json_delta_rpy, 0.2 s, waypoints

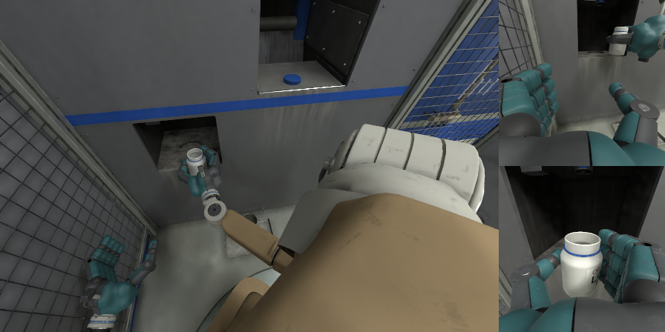R 590 -380 616, 86 -50 0, -50 -86 1, 62, tips 0 -47 180, 43 41 183, 14 41 183, -14 41 183, -43 41 183. L 556 -22 524, 57 -82 1, -82 -57 1, 109, tips 0 69 180, 43 -66 183, 14 -66 183, -14 -66 183, -43 -66 183. Camera 111 -66 1180, 38 -55 -75, -82 -57 0

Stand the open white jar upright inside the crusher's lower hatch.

{"right": {"position": {"x": 38.0, "y": -19.4, "z": -1.9}, "rotation": {"roll": 0.1, "pitch": 0.1, "yaw": -4.6}, "grip": 0.30, "thumb": {"thumb_x": 0.0, "thumb_y": 25.0, "thumb_z": -5.7}, "index": {"index_x": 0.0, "index_y": -11.8, "index_z": -2.0}, "middle": {"middle_x": 0.0, "middle_y": -11.8, "middle_z": -2.0}, "ring": {"ring_x": 0.0, "ring_y": -11.8, "ring_z": -2.0}, "little": {"little_x": 0.0, "little_y": -13.0, "little_z": -3.0}}, "left": {"position": {"x": -0.3, "y": -0.1, "z": -0.3}, "rotation": {"roll": -0.1, "pitch": 0.0, "yaw": 0.0}, "grip": 0.71, "thumb": {"thumb_x": 0.0, "thumb_y": 1.5, "thumb_z": -0.8}, "index": {"index_x": 0.0, "index_y": -0.3, "index_z": -0.1}, "middle": {"middle_x": 0.0, "middle_y": -0.3, "middle_z": -0.1}, "ring": {"ring_x": 0.0, "ring_y": -0.3, "ring_z": -0.1}, "little": {"little_x": 0.0, "little_y": -0.3, "little_z": -0.1}}}
